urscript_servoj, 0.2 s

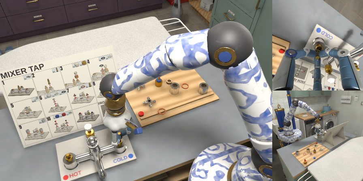R joints -35 28 15 105 -10 48 -34, 366 333 90, 0 0 -100, 2 100 0, 6, tips 0 -11 132, 9 5 131, -10 5 132. Torso joints 532. Base. Camera -121 432 853, 64 -22 -73, -35 -94 -3
servoj([-0.6162, 0.4941, 0.2659, 1.8299, -0.1659, 0.8376, -0.5903])
rq_move(244)
set_thumb([0.000, -0.011, 0.132])
set_index([0.009, 0.005, 0.131])
set_middle([-0.010, 0.005, 0.132])
set_torso([0.532])
set_base([0.000, 0.000, 0.0000])

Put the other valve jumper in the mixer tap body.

servoj([-0.6332, 0.5147, 0.2630, 1.8231, -0.1732, 0.8251, -0.5717])
rq_move(255)
set_thumb([0.000, 0.001, 0.123])
set_index([-0.005, -0.005, 0.118])
set_middle([0.007, -0.003, 0.118])
